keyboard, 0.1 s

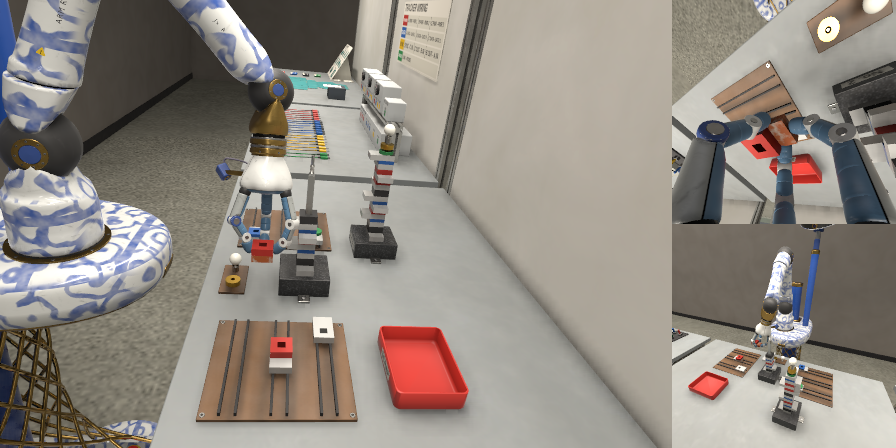R -87 368 665, 2 96 -28, 82 14 55, 27, tips 0 -25 146, 13 7 143, -21 13 146. Base. Camera 513, 4 43 90, 99 -10 0

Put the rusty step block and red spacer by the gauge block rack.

> a6 f22 s11 x15
